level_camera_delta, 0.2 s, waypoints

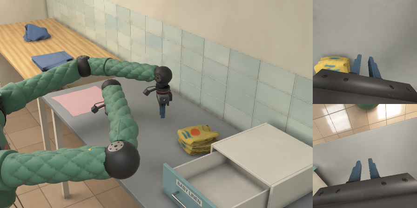R -168 879 1471, 8 100 2, -54 2 84, 22. L 36 900 1672, 0 100 0, -13 0 99, 21. Base. Camera 1020, 0 45 89, 100 -1 0

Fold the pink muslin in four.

R488507530500502500500 L501502501500494499500 B500500500
